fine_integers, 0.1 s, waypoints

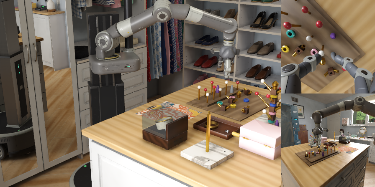R 334 650 143, -1 -1 -100, -93 36 0, 32, tips 0 -29 176, 30 124 157, 0 27 178, -30 124 157. Base. Camera 2324 -388 823, -91 24 -34, 26 97 -2
33430,64955,14321,17721,-25794,105,3198,0,-2876,17556,3034,12435,15720,0,2652,17811,-3034,12435,15721,0,0,0

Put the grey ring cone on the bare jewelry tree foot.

32263,68366,11321,17900,-25816,55,3291,0,-2915,17568,3034,12444,15711,0,2742,17782,-3034,12444,15711,-8,0,-2
